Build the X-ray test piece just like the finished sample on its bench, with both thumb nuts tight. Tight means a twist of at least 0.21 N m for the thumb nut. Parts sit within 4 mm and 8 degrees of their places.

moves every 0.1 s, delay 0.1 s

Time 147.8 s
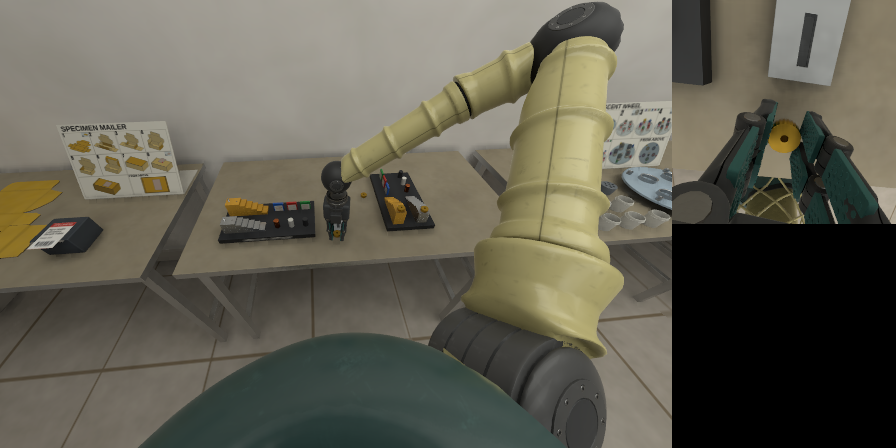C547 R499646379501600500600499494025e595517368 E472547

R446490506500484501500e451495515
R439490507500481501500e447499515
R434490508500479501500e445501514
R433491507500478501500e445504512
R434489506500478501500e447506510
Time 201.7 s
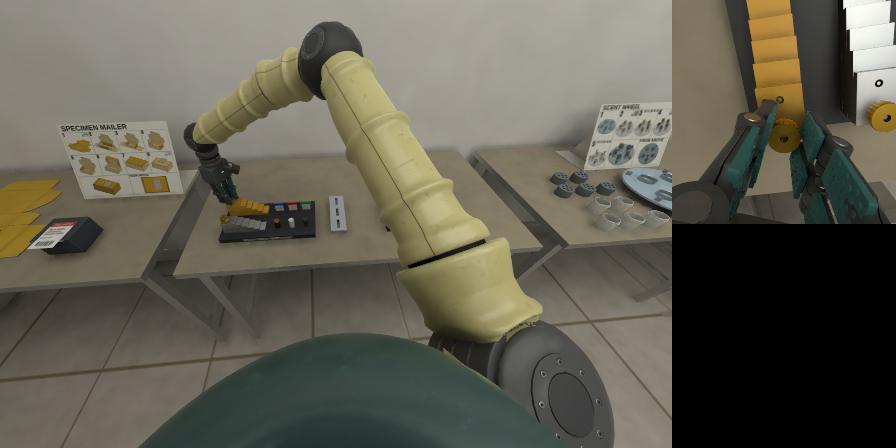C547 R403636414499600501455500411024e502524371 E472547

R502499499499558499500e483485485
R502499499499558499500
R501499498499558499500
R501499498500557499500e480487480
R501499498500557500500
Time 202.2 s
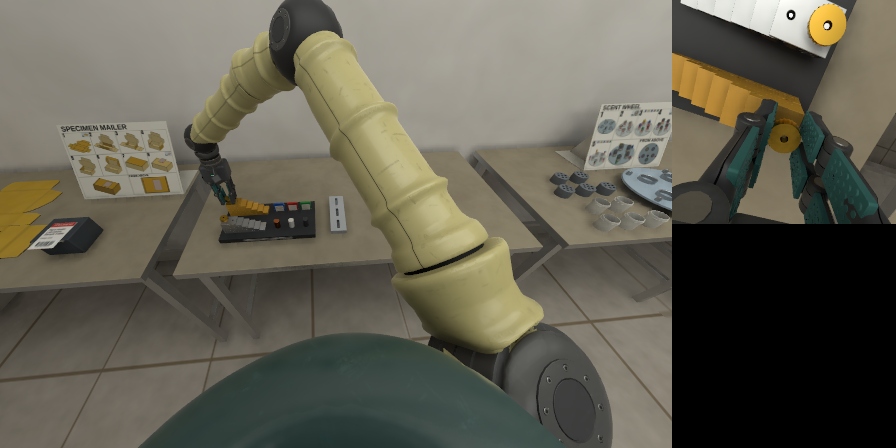C547 R402637414499600500400500497024e492516363 E472547

R501499499500557500500
R501500499500558499500e478491479
R501500499500558499500
R501499499500557500500
R501499499500550500500
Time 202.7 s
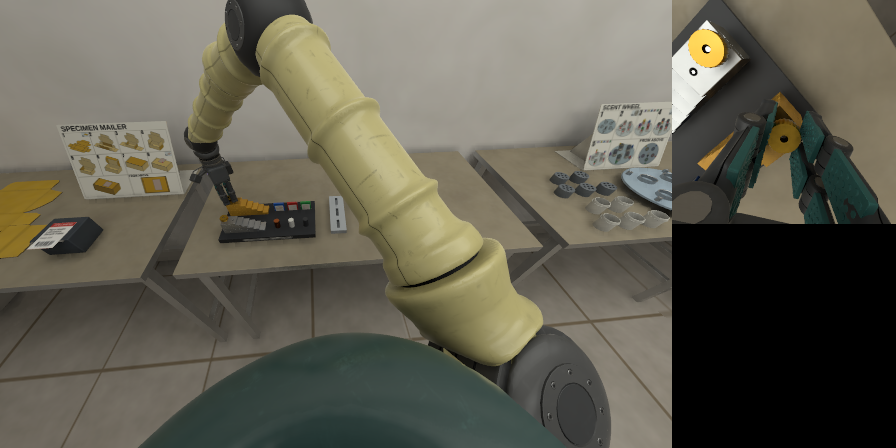C547 R402637414499600500450500586024e481511352 E472547

R501499499500539499515
R501499499500524499512
Re497500497
R500500500500502500500
R500501500500500500500
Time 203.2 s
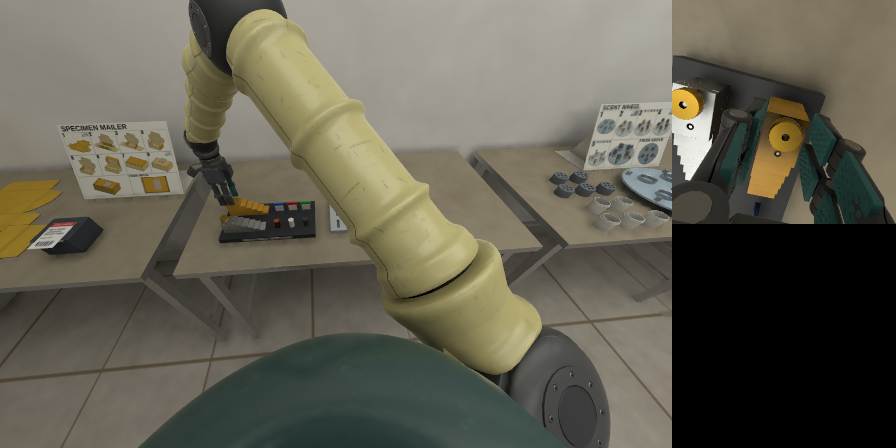C547 R403636414500600500497500600040e474509346 E472547

R500500500500487500500
R500500499500469500500
R500500500500455500500
R500500500500447500500e521505521
R500499500500444500500
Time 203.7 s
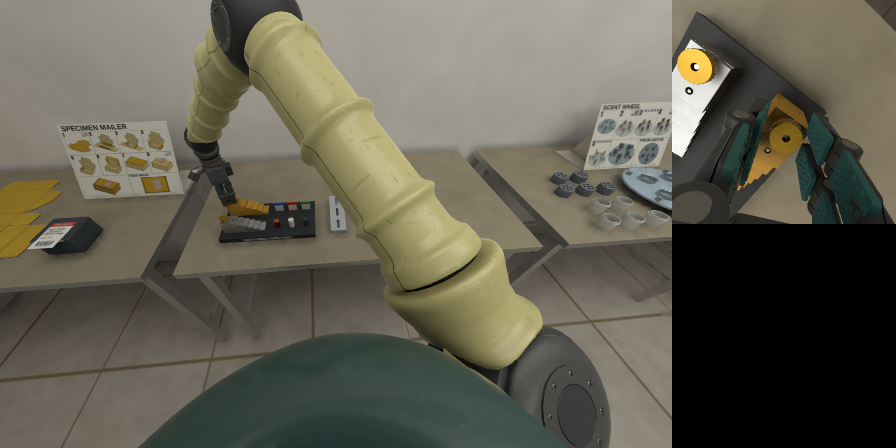C547 R403636414500600500449500586037e478510349 E472547

R500499500500443500500e524509523
R500500499500443500500
R500501500500443500500
R500500500500443500500e521513520
R500500499500442500500
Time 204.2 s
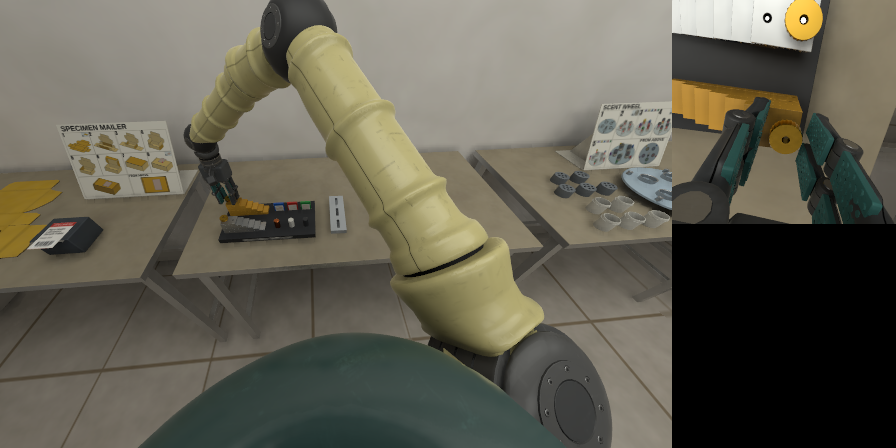C547 R403636414500600500400500497037e490515360 E472547

R500499500500443500500e519515519
R500500500500443500500
R500501500500443500500
R499500500500443500500e515517515
R500500500500443500500
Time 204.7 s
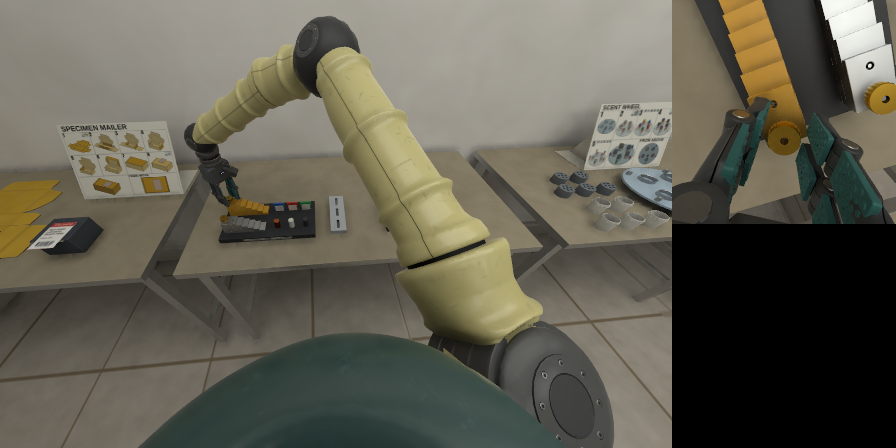C547 R403637414500600500454500411037e500523370 E472547

R500500500500444500500e514517513
R500500499500445500500
R500500499500446500500
R500500499500446500500e510515509
R500500500500445500500
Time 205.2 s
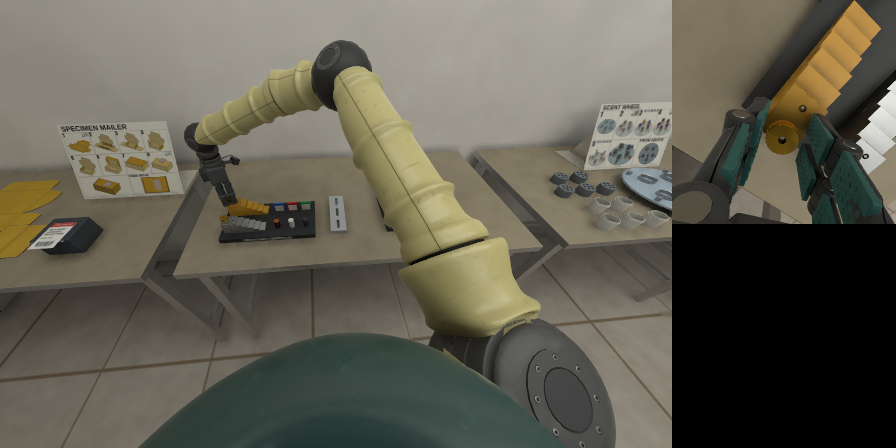C547 R403637414500600500553500415037e506531376 E472547

R500500500500445500500e509516509
R499499499500445500500
R499500499500446500500e507515507
R500500499500447500500
R500501500500448500500e507512505
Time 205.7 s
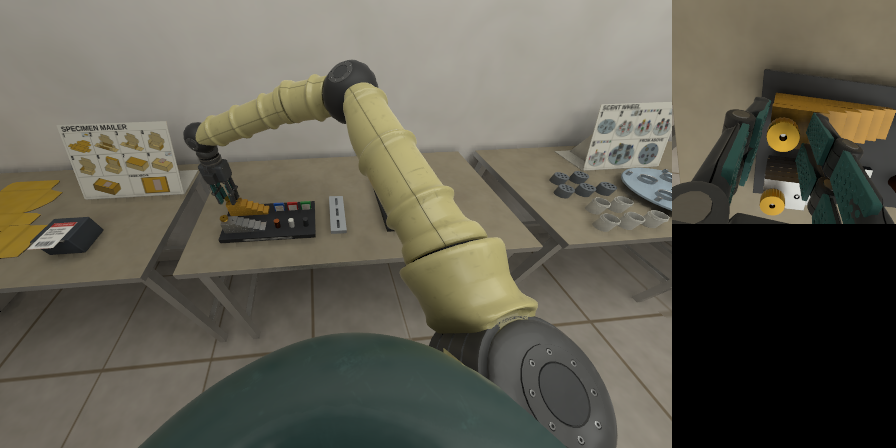C547 R402636414500600500600500500037e511539380 E472547

R500500500500448500500e509520508
R499500499500448500500e514536512
R500501500500455500500e511536511
R501501501500465500500
R500499500500480500500
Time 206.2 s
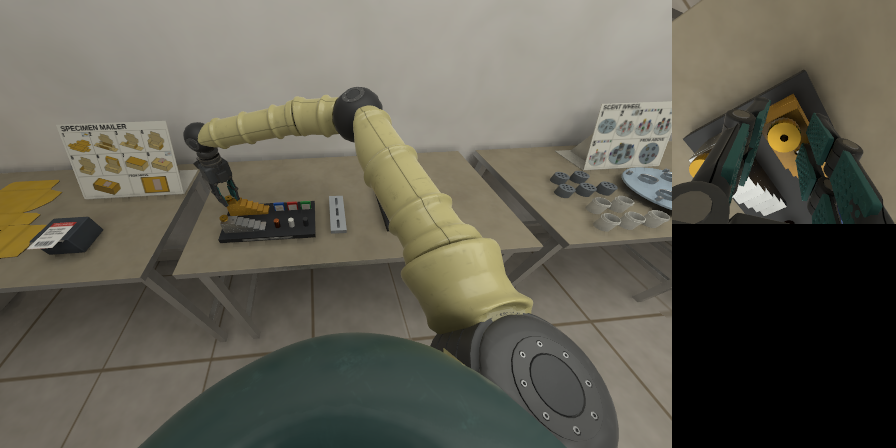C547 R402637414500600500562500579037e516552384 E472547

R499499498500493500500
hold
hold
R500500500500500500496
hold
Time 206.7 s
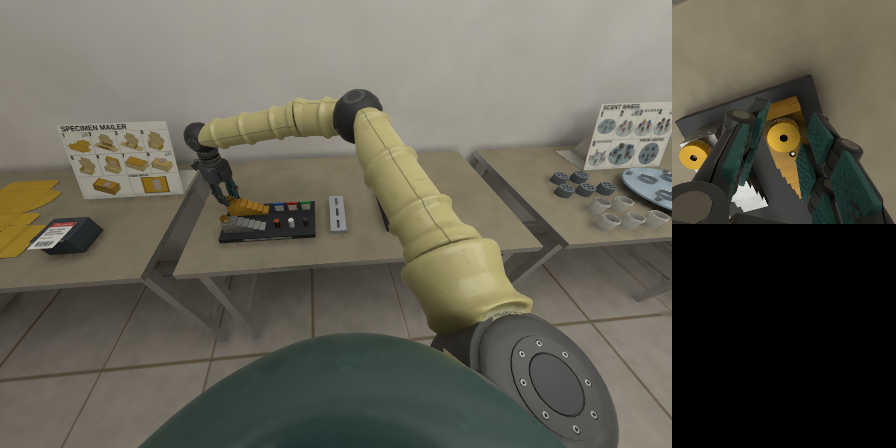C547 R402636414500600500552500585035e517553385 E472547

hold
R500500501
R500500501500500500467
hold
hold
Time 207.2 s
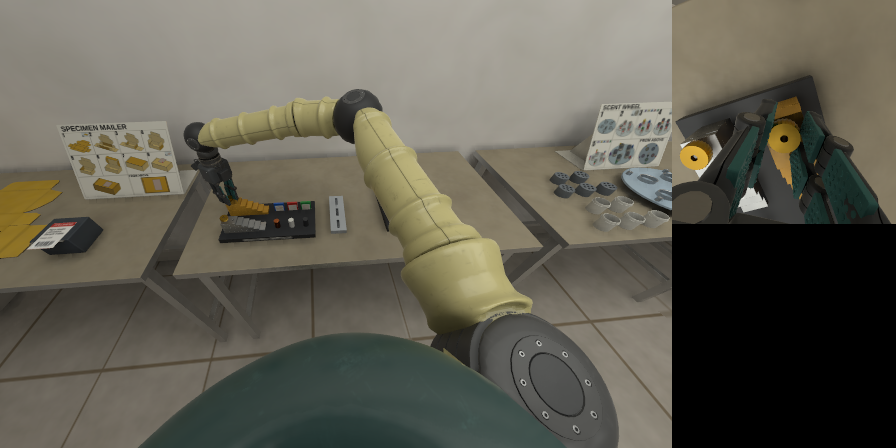C547 R402636414500600500552500585025e516553385 E472547

hold
R500500500500502500500
R500500500500516500500e500500500
R500500499500533500500
R500500499500545500500e492475493
R500500499500550500500
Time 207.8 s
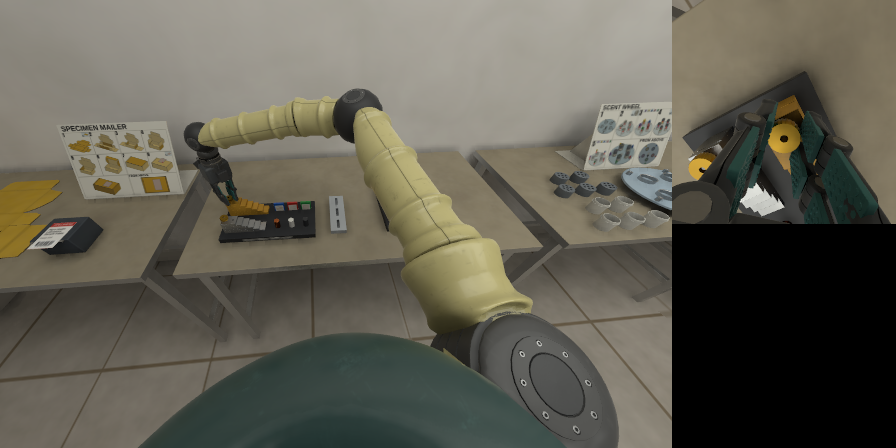C547 R402636414500600500571500570024e516552385 E472547

R500500500500552500500
R501500500500552499500
R501500500500552499500
R501500500500553499500e493487494
R501500500500553499500
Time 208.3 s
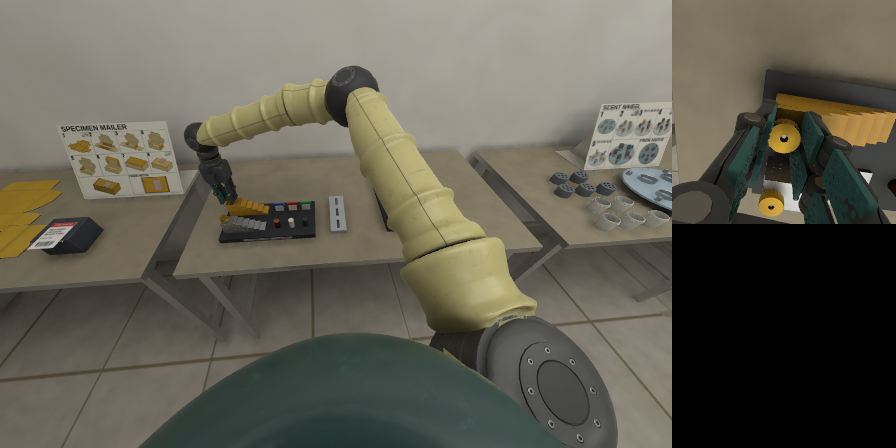C547 R402637414499600500596501473024e511540381 E472547

R500500500500553499500e492487493
R500500500500554499500
R500500500500555500500e491486492
R501500500500555500500
R501500500500555500500e490485491
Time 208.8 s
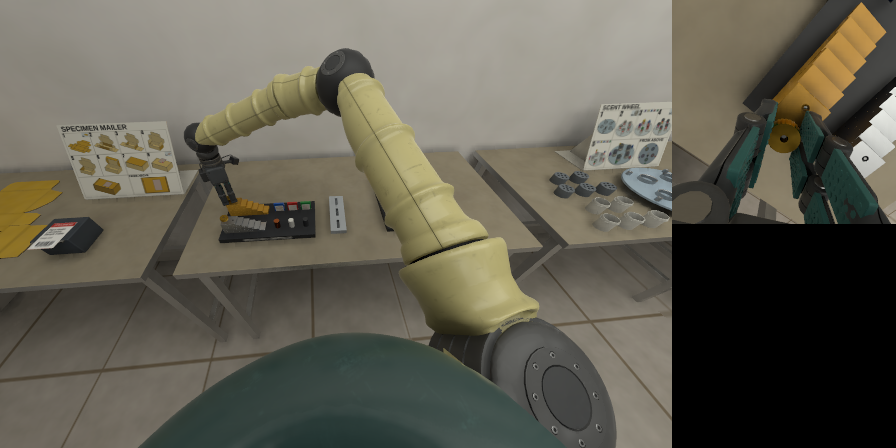C547 R402637414499600500539501408024e508534378 E472547

R501500500500555499500
R501500500500555500500e489486490
R501500500500555500500
R501500500500556500500
R500500500500557500500e485485487
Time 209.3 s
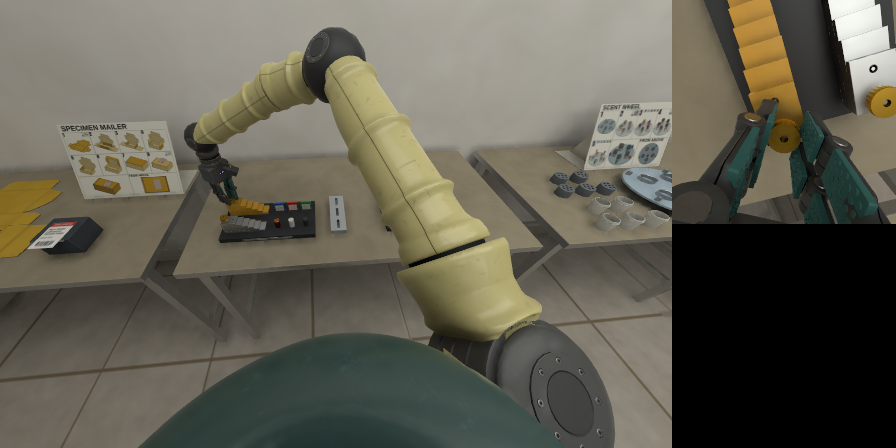C547 R403636414499600501441500419024e502525372 E472547

R500500499500557500500
R501500499499557500500
R501500499499557500500e483486483
R501500499500558500500
R500500499500558499500e480488480
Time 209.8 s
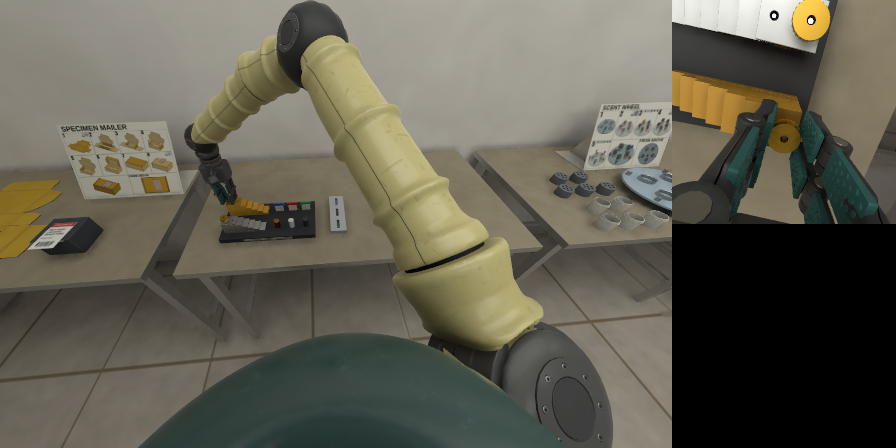C547 R403637414499600500401499512024e493517364 E472547

R500500499500557499500
R500500499500557500500
R500500499500556500500e479491480
R500500499500548499500
R500500500500537499515
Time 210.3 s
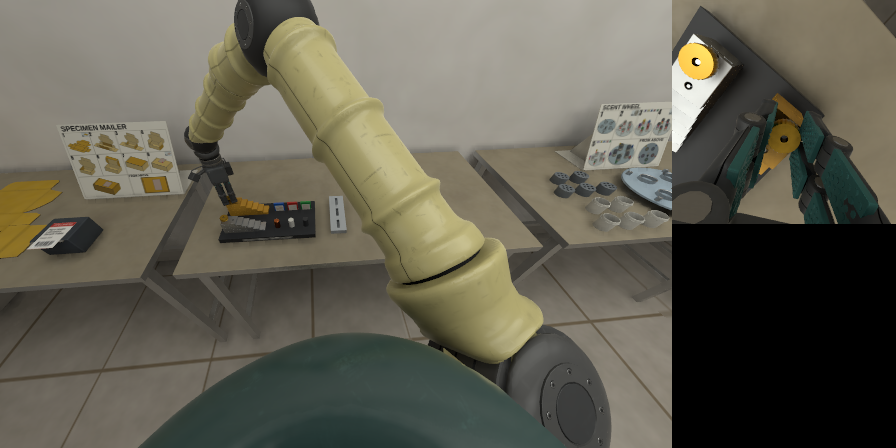C547 R402637414499600500462499593024e482512354 E472547

R500500500500521500513
R500499500500507500500
R501499500
R500499500500498500500
R499499499500484500500
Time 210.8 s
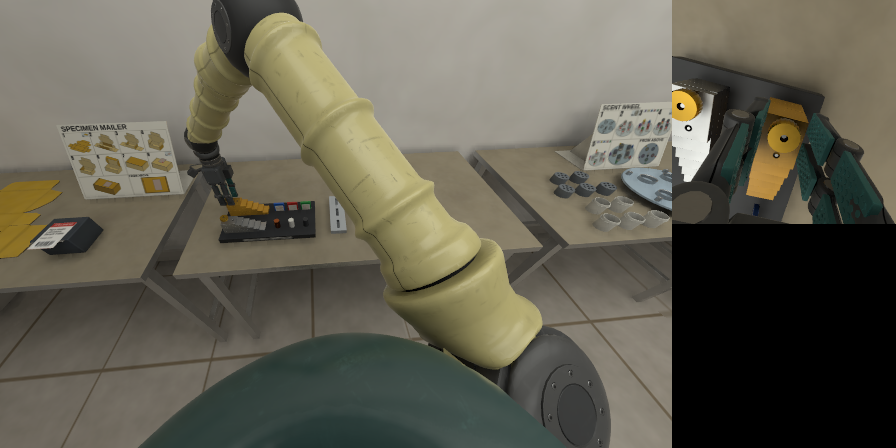C547 R402637414500600500497500600037e478510350 E472547

R500499499500467499500e514504514
R501500500500453499500
R501501501500446500500
R500501500500443500500e522511522
R499500500500443500500
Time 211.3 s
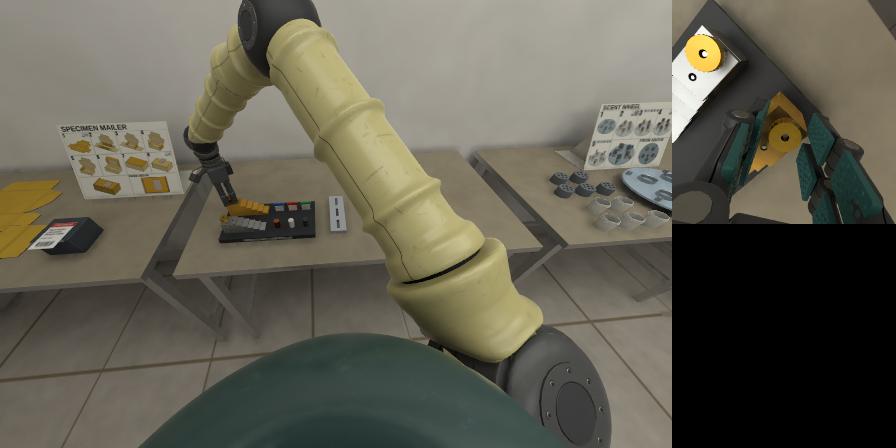C547 R402637414500600500437500578037e485513356 E472547

R500500500500443500500
R500500499500442500500e520514519
R499500499500443500500
R500500500499443500500
R500500500500443500500e517517517
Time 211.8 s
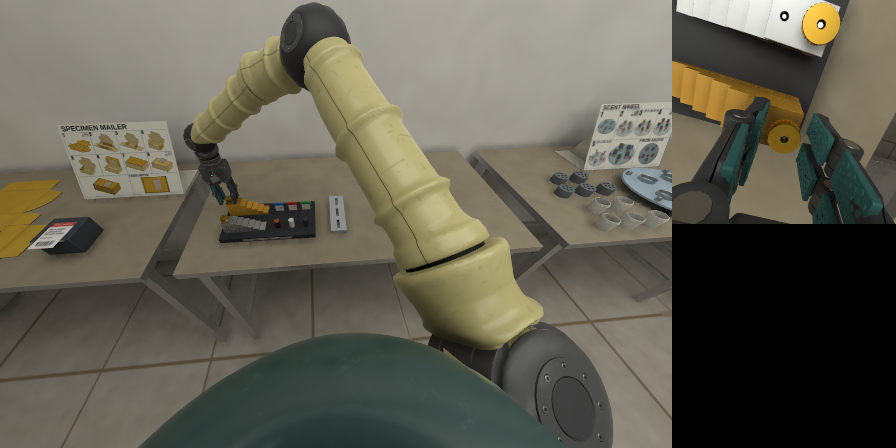C547 R402637414500600501402500482037e496519366 E472547

R500500500500443500500
R501501500500444500500
R500500500500444500500e513517513
R499500499500445500500
R500500500500446500500e511516511
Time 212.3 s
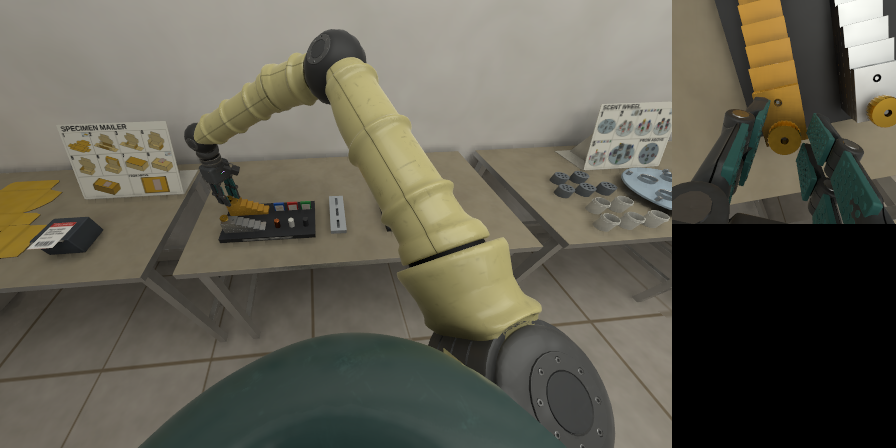C547 R403637414500600500467500406037e504528374 E472547

R500500500500445500500
R500500500500445500500e509516509
R500500500500445500500
R500500499500446500500e508514507
R500500499500446500500
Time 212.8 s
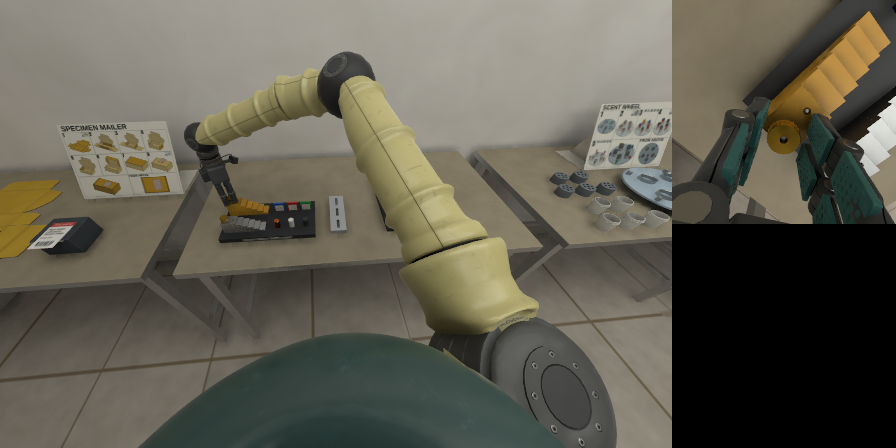C547 R403637415500600500563500423037e509536379 E472547

R500500499500447500500e507513506
R499500500500448500500
R499501500500448500500e508518507
R500500500500448500500e509521508
R501500499500448500500e508519507
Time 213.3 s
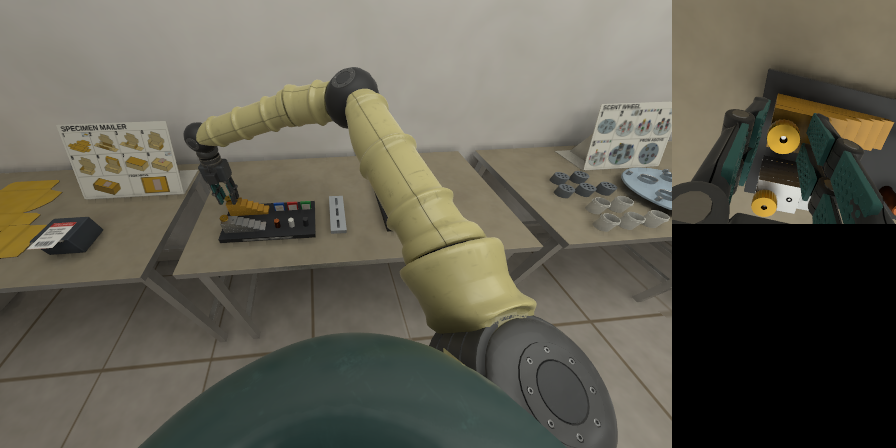C547 R402637414500600500599500510037e513544382 E472547

R499500499500448500500e510528508
R500500499500455500500e508529508
R501501500500465500500
R500500500500480500500
R499499499500493500500
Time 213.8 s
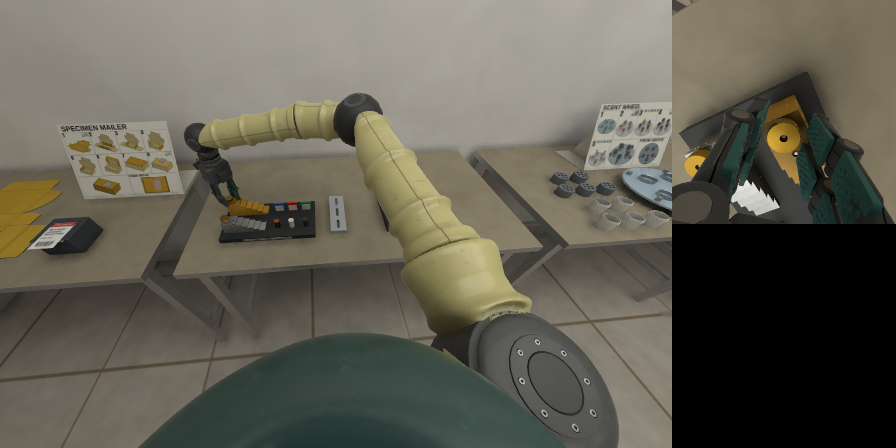C547 R402637414500600500554500584037e517555385 E472547

hold
hold
R500500500500500500463
R500499500
hold
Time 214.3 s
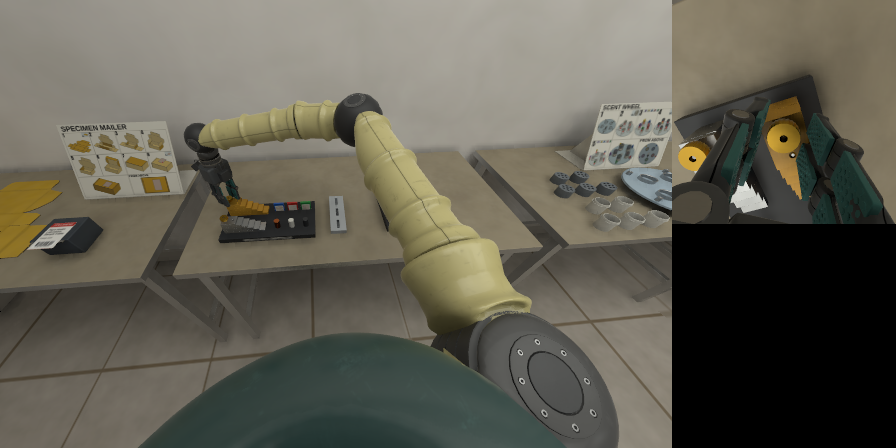C547 R402637414500600500552500585034e517555385 E472547

hold
R500499500500502500500
R500499500501516500500e501500500
R500499500501533500500
R500499499500545500500e490470492
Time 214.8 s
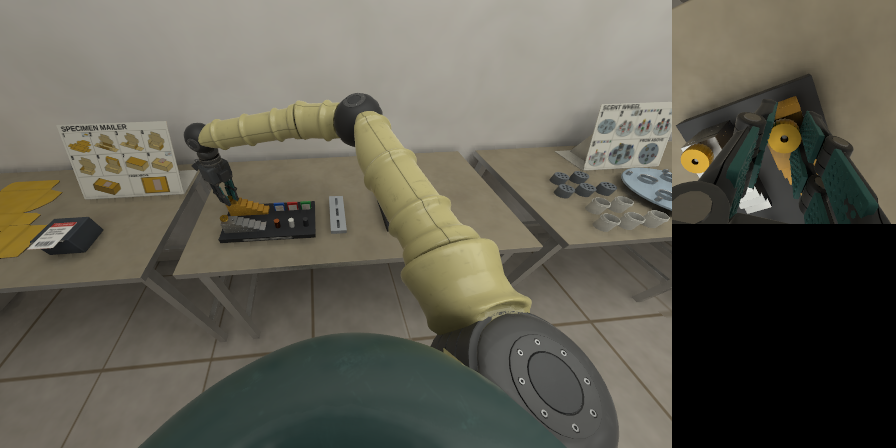C547 R402637414500600500560500580024e517555386 E472547

R500499499500550500500e485454486
R500499500501552500500
R500499500501553500500
R501499500500553500500
R501499500500554500500e493486494
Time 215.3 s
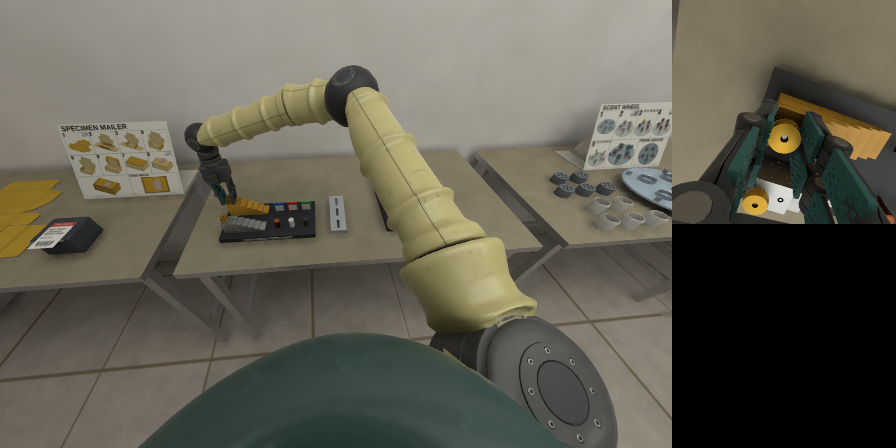C547 R402637414499600500600501502024e512540381 E472547

R501499500500555499500
R501499500500555499500e492487493
R501499500500555499500
R501499500500555499500
R501499500500554500500e490484490
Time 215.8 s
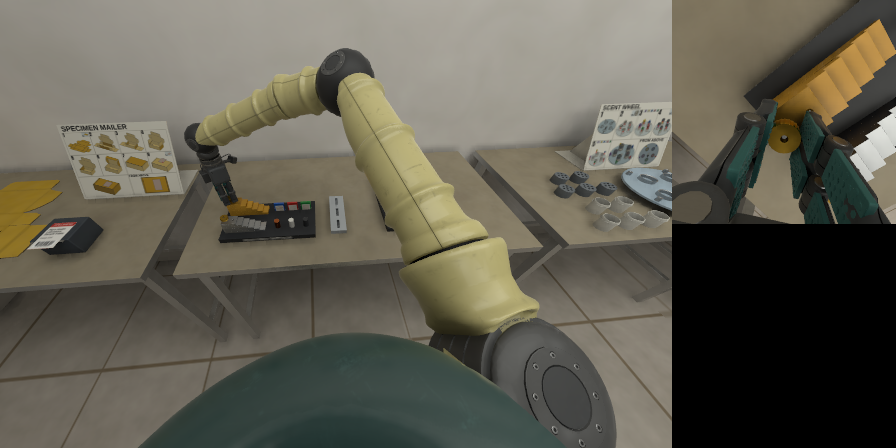C547 R402637414499600500554501416024e508533377 E472547

R501499499500554500500
R501499499500555499500e488485489
R501499499500557499500
R501499499500557499500
R501499499500557500500e485485486
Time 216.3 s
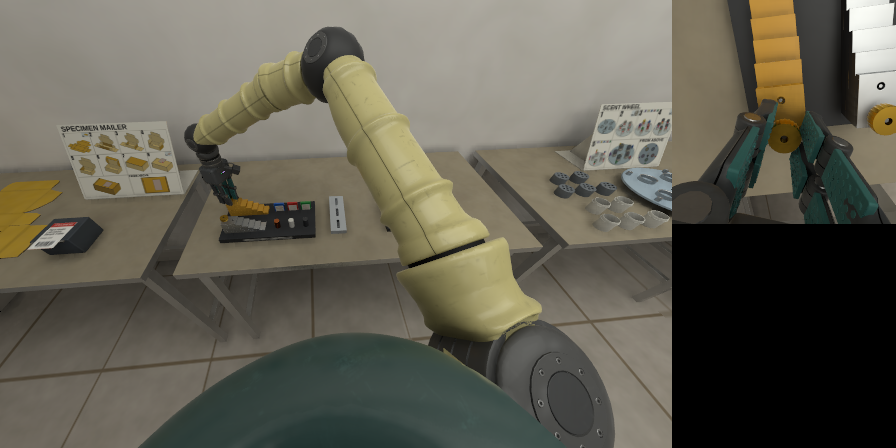C547 R402637414499600501456500410024e501525371 E472547

R501499499500557500500
R501499499499558500500
R500499499499558500500e482487483
R500499498500557500500
R500499499500557499500
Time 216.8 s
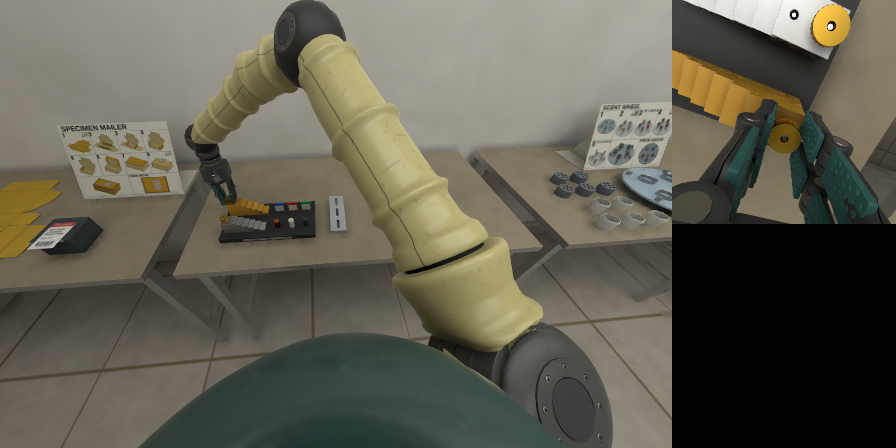C547 R403637414499600500400499495024e492517363 E472547

R500499499500558499500e479490480
R500500499500558500500
R500499499500557500500
R500499499500554500500
R500499500500546499500e482496483
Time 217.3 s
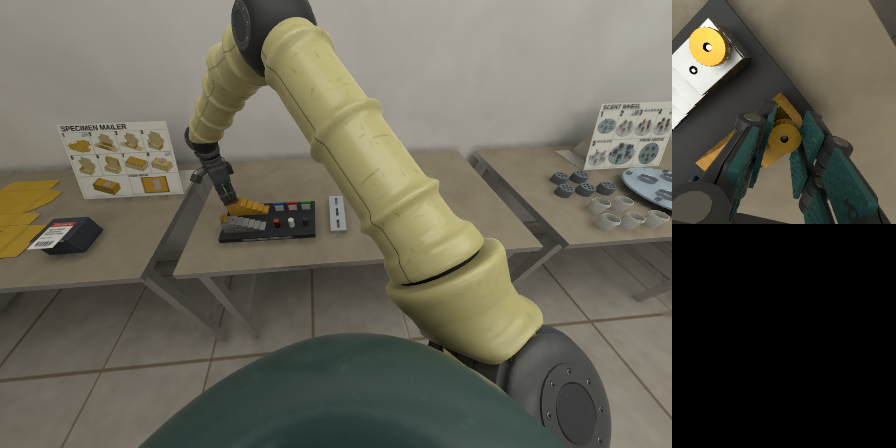C547 R402637414499600500448500585024e481511353 E472547

R500499500500534499514
R500499500500518500512
hold
hold
R500500500500495499500
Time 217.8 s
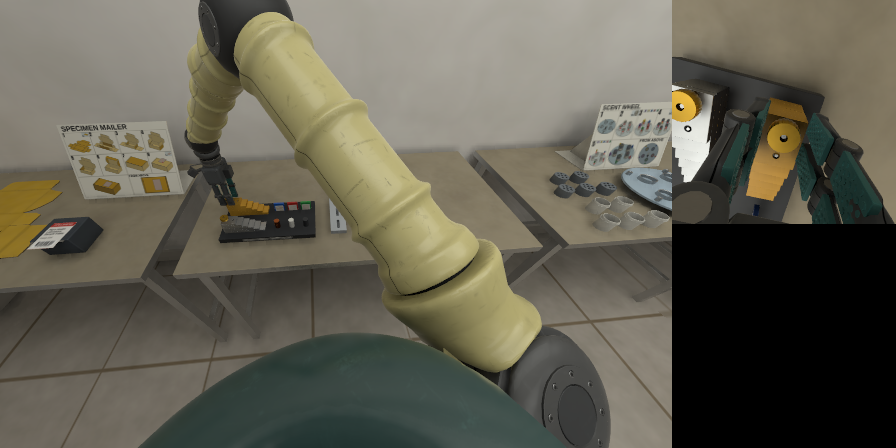C547 R402637414499600500497500600037e475510347 E472547

R500500500500480499500
R500500499500464500500
R501500500500452500500e521504519
R501500500500445500500
R500500500500443500500
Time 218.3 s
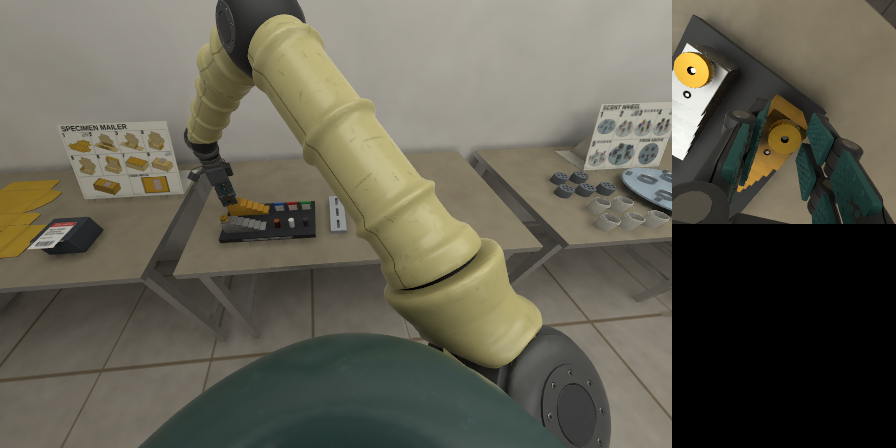C547 R402637414500600500452500588037e480511352 E472547

R499500499500443500500e523510522
R499500499500442500500
R501500500500442500500
R500500500500443500500e520514519
R499499500500443500500
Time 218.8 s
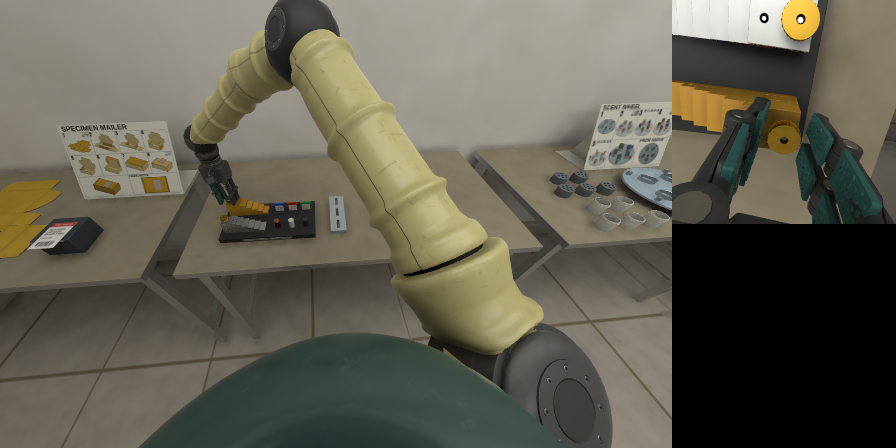C547 R403637414500600501400500499037e491517363 E472547

R500500500500443500500
R500500500500443500500e517517517
R500500499500443499500
R500500500500443499500
R500500500500444500500e514517513
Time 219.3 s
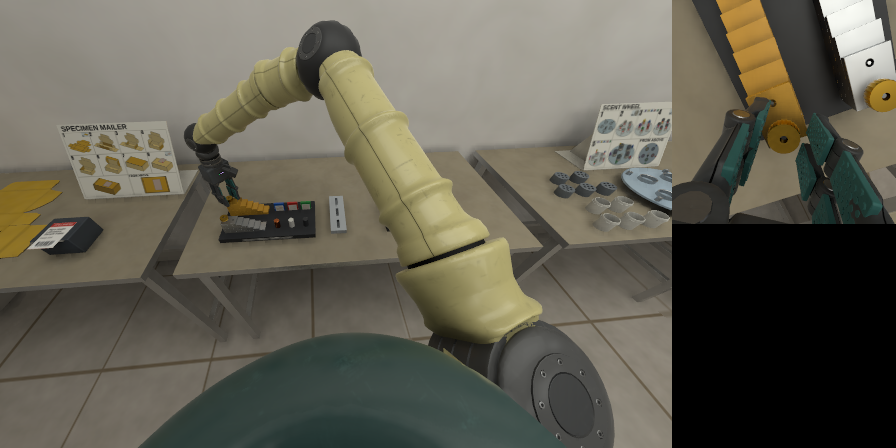C547 R403637414500600501453501412037e501525371 E472547

R500500499500445500500
R500500499500445500500
R499500499500445500500e510516510
R499500499500446500500
R501501501500446500500e509516509
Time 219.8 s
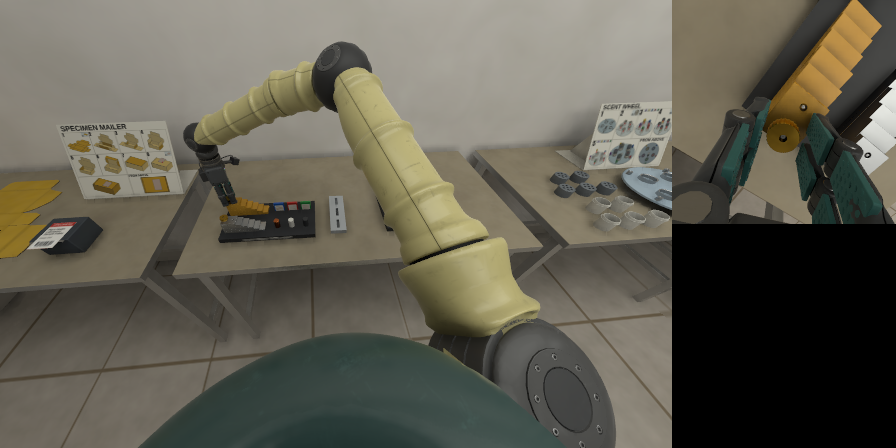C547 R402636414500600501552501414037e507533377 E472547

R500500500500445500500
R500500499500445500500e507516508
R500499499500446500500
R500500500500447500500
R500500500500448500500e506515506
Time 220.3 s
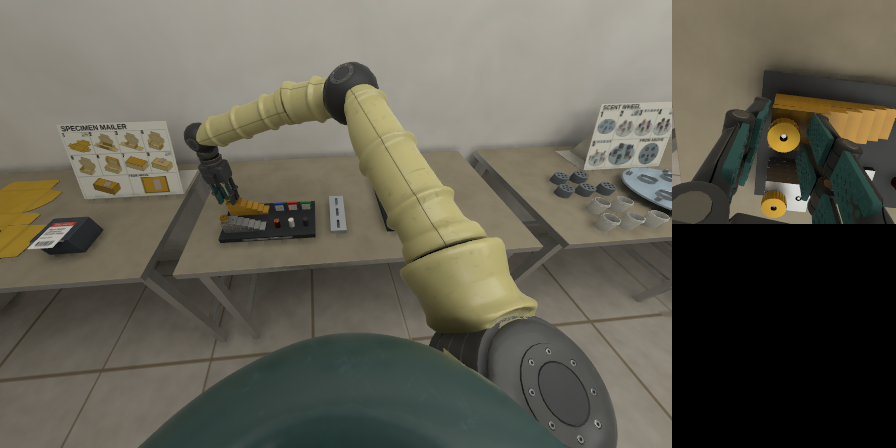C547 R403637414500600500600500499037e512540381 E472547

R500500499500448500500e511527510
R500501500500451500500e513538512
R500500501500459500500e508528508
R500500500500471500500
R499499498501486500500
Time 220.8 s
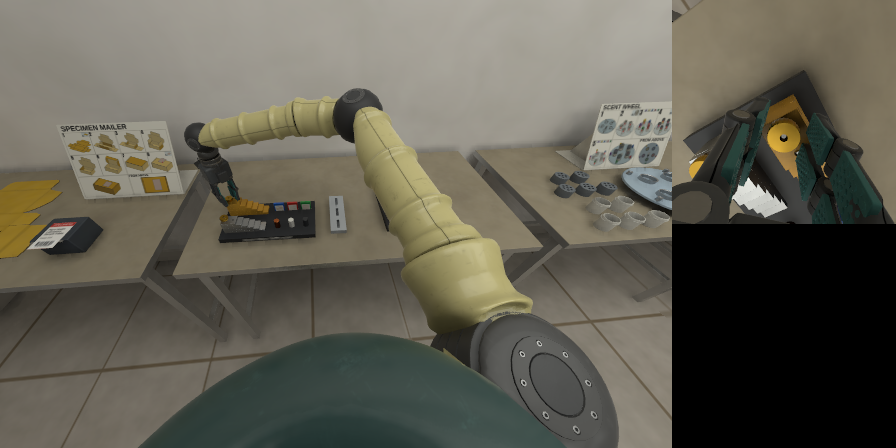C547 R402637414500600500563500578037e516553385 E472547

R500500498501496500500
R500500500
hold
hold
hold
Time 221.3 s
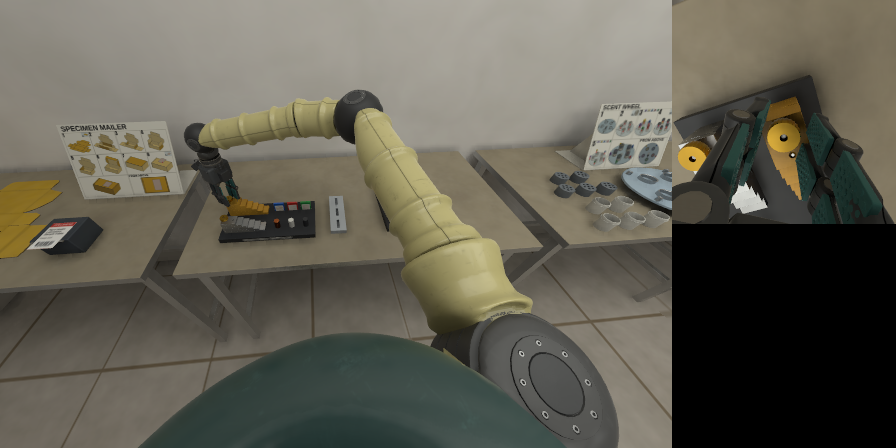C547 R402637414500600501552500585037e517554385 E472547

R499500499
R499500499
hold
hold
R500499500500500500495
R500500500
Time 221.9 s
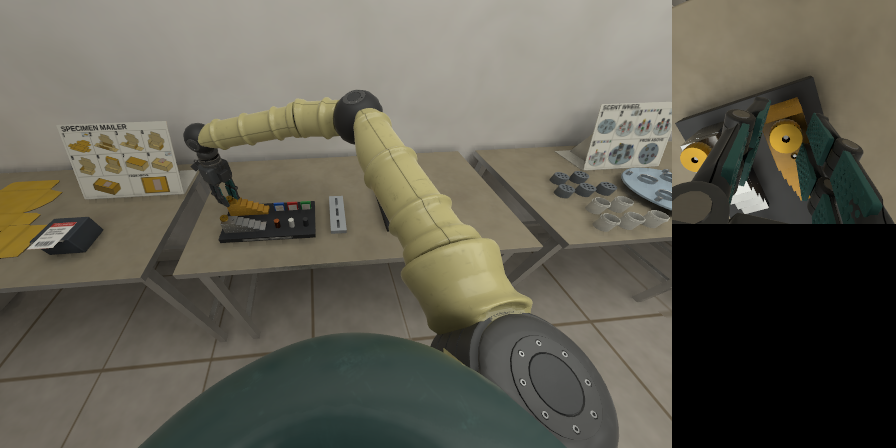C547 R402637414500600501552500585037e517554385 E472547

hold
R500500500
R500500500500500500468
hold
hold
